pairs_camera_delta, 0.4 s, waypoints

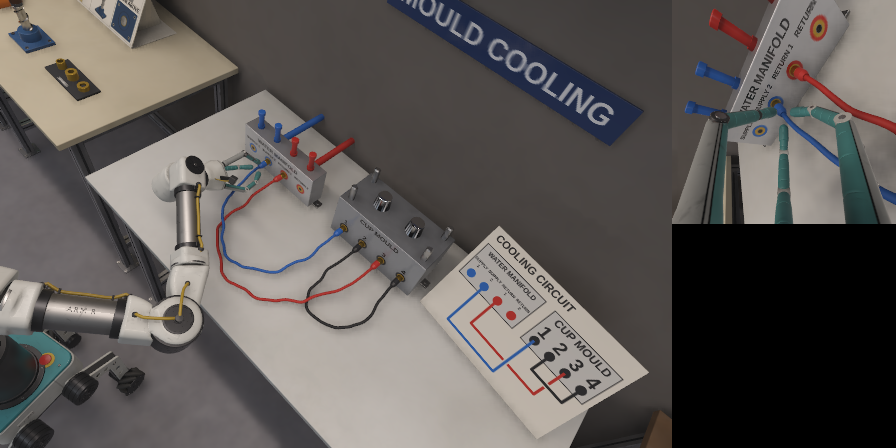R -242 -167 1269, 53 -23 82, -45 74 50, 24, tips 0 -19 200, 15 8 199, -16 9 199. Base. Camera 1030, 18 -56 -81

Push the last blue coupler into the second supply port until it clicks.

position x=-12 y=-10 z=-48 rotation rx=-0.7 ry=-0.9 rz=+0.5 grip=+11 thumb thumb_x=+0 thumb_y=-5 thumb_z=+0 index index_x=+6 index_y=+4 index_z=+0 middle middle_x=-6 middle_y=+4 middle_z=+0 | base forward=+0 left=+0 turn_left=+0.0
